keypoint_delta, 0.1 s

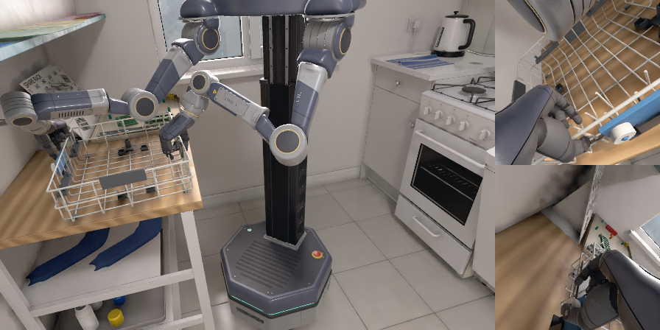R -627 406 856, -1 98 18, -30 -17 94, 20, tips 19 22 124, 15 71 125, 7 43 74, -10 40 66, -21 39 60. L -245 431 835, 0 100 0, 95 0 32, 11, tips 14 -28 125, 15 -64 125, 6 -43 75, -10 -40 66, -21 -39 59. Base. Camera 1328, -3 50 87, 100 6 0

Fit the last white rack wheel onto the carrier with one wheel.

R503502499502500504504501496t485501498i500500500m500500499r500500499l500500500 L498500499491499498511499505t501496500i500500500m500499501r500500500l500500500 B500500500
